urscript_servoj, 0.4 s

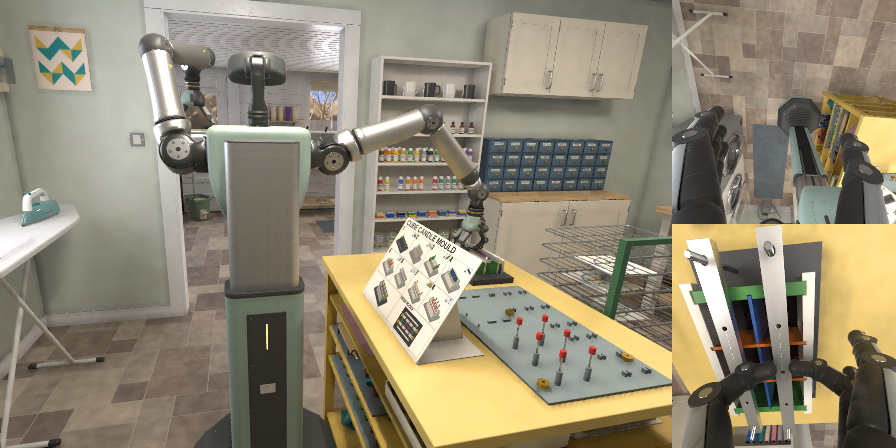R joints 17 117 -94 78 -14 36 -10, 70 -811 931, 3 -1 -100, 1 100 -1, 11, tips 0 -17 129, 23 78 145, 0 12 131, -23 78 145. L joints 159 15 -145 83 -83 66 -143, 508 226 1361, 0 0 -100, 0 -100 0, 126, tips 0 76 145, 23 -74 147, 0 -74 147, -23 -74 147. Torso joints 785. Base. Camera -1247 65 1432, 94 -23 -26, -24 -97 3
servoj([0.2900, 2.0439, -1.6455, 1.3694, -0.2390, 0.6354, -0.1694]) # right
rq_move(232) # right
set_thumb([0.000, -0.017, 0.129]) # right
set_index([0.023, 0.078, 0.145]) # right
set_middle([0.000, 0.012, 0.131]) # right
set_ring([-0.023, 0.078, 0.145]) # right
servoj([2.7795, 0.2568, -2.5350, 1.4481, -1.4561, 1.1593, -2.4935]) # left
rq_move(0) # left
set_thumb([0.000, 0.076, 0.145]) # left
set_index([0.023, -0.074, 0.147]) # left
set_middle([0.000, -0.074, 0.147]) # left
set_ring([-0.023, -0.074, 0.147]) # left
set_torso([0.785])
set_base([0.000, 0.000, 0.0000])

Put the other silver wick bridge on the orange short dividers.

servoj([0.2999, 2.0365, -1.6564, 1.3673, -0.2296, 0.6268, -0.1669]) # right
rq_move(255) # right
set_thumb([0.000, -0.005, 0.122]) # right
set_index([0.023, 0.079, 0.145]) # right
set_middle([0.000, -0.004, 0.120]) # right
set_base([0.000, 0.000, 0.0001])
